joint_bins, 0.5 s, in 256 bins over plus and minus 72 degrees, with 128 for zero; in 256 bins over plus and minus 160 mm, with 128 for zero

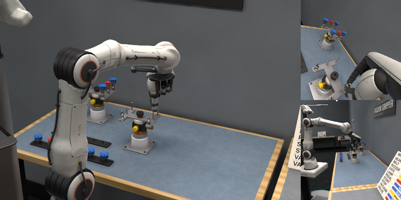R joints -10 2 103 18 61 -78, 574 209 205, 1 3 -100, 57 82 3, 0, tips 21 50 176, 23 81 178, 9 62 99, -14 58 88, -30 57 79. Torso joints 405. Camera -455 -955 917, 60 69 -41, 76 -65 1

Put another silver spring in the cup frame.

129 128 129 129 128 126 0 128 128 128 128 128 128 128 128 128 128 128 128 128 128 128 128
